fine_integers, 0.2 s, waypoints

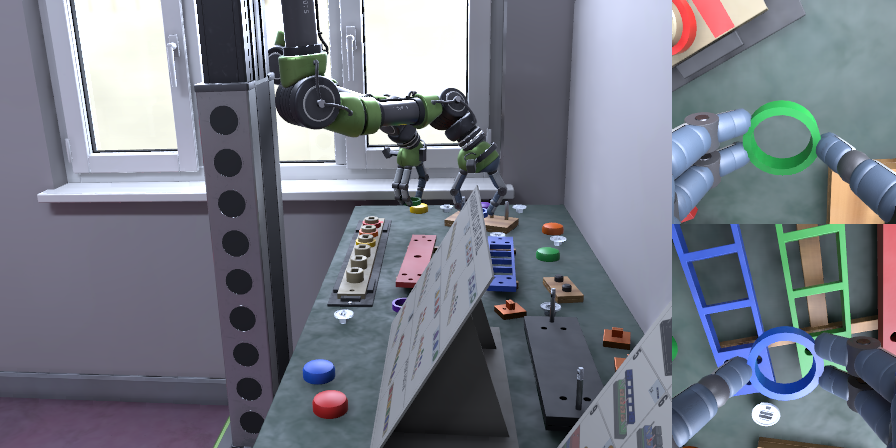R 420 -20 117, 0 0 -100, -99 17 0, 39, tips 0 -29 145, 12 27 146, -12 28 147. L 265 208 82, 0 0 -100, 55 83 0, 39, tips 0 28 145, 12 -28 146, -12 -28 146. Base. Camera 334 -1551 557, -15 94 -29, 99 14 -5
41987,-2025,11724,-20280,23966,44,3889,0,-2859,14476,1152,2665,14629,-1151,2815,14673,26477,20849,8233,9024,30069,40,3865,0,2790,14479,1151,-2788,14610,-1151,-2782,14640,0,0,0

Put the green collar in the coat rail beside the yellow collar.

41987,-2029,11729,-20280,23966,42,2428,0,-1574,14134,1152,1634,14349,-1151,1675,14375,27560,16803,12298,9490,29935,33,2416,0,1441,14121,1151,-1696,14332,-1152,-1733,14378,-3,2,1
